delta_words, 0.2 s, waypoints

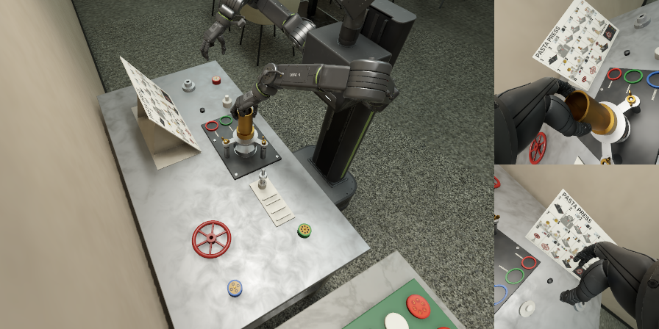R -128 624 1016, 0 100 0, -88 0 -48, 58, tips 12 4 105, 20 75 106, 5 75 106, -8 34 55, -18 33 50. L -6 707 757, 1 100 1, 100 -1 -1, 48, tips 13 -10 104, 20 -72 105, 5 -70 105, -8 -35 47, -18 -35 42. Base. Camera 916, 0 80 60, 100 0 0

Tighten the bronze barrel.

R right 0 tipaway 0 open 1i500500500m500500500r500500500l500500500 L down 1 cw 13 close 15t502478496i499514499m500511498r500500500l500500500 B500500500
